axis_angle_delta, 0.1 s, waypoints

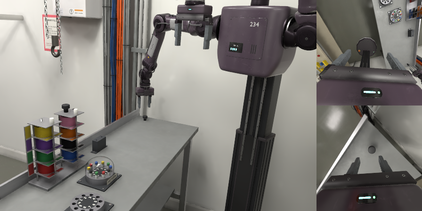R 27 -700 905, 0 1 -100, -92 39 0, 56. L 443 -31 1364, 0 0 -100, 0 -100 0, 110. Base. Camera 1178 548 1424, -69 -67 -29, -71 70 6

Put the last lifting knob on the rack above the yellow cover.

right position: -1.2 -0.2 -1.2; rotation: -0.05 0.04 1.00 7.5
left position: 0.0 0.0 0.0; rotation: -0.43 -0.82 -0.38 0.1
base: -0.1 0.0 0.0
